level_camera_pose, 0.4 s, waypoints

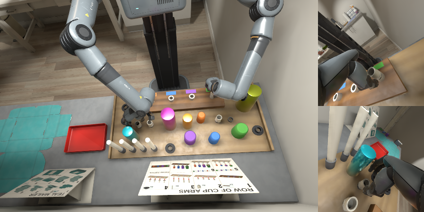R -244 846 319, 0 100 0, -97 0 -25, 50, tips 17 14 124, 27 80 125, 6 81 124, -16 80 121. L 186 841 476, 0 100 -1, 15 -1 -99, 42, tips 17 -18 124, 26 -76 124, 6 -76 125, -13 -40 67. Base. Camera 948, -12 89 43, 99 14 0
R439712330500600500403500475050t500500500i500500500m500500500r500500500 L547710369500600499515499401042t500500500i500500500m500500500r500500500 B500500500

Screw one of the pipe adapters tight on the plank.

R439711330500600500403500475050i500501500 L547710369500600498587499450042
